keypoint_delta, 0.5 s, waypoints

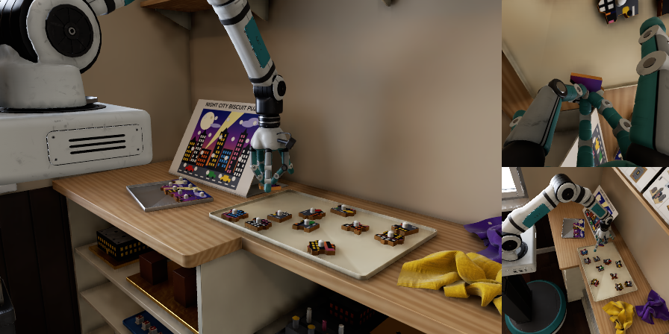R 51 297 1098, 1 100 0, -92 0 38, 7, tips 0 -11 145, 99 -32 140, 7 9 146, -7 9 145, -101 -33 139. Base. Camera 371, 0 23 97, 100 0 0

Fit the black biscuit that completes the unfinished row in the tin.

R377498466480500489517499507t500508495i495502503m495493495r505494496l507502504 B500500500
